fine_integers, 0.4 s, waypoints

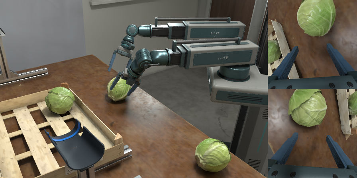R 634 83 109, 24 49 -84, 86 29 42, 80. L 571 273 108, 49 -24 -84, -86 -28 -42, 80. Camera 309 1359 752, 15 -85 -50, -98 -19 1
63436,8312,10854,-16098,-24684,-8763,8000,57069,27342,10759,-22733,18030,-8378,8000

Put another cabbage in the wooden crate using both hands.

63384,8236,6270,-16062,-24637,-8926,8000,56999,27408,6178,-22695,17968,-8537,8000
